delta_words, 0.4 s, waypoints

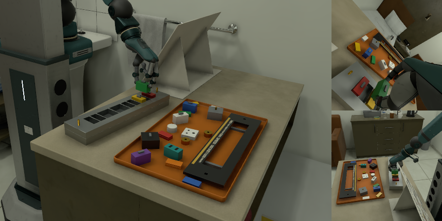R -46 375 1000, -7 99 -11, 81 -1 -59, 25, tips 13 19 124, 15 73 125, 7 45 63. Base. Camera 475, 3 43 90, 100 -6 0

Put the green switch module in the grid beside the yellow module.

R right 1 down 17 away 8 tipaway 0 close 15t501520495i502480495m500500500 B500500500
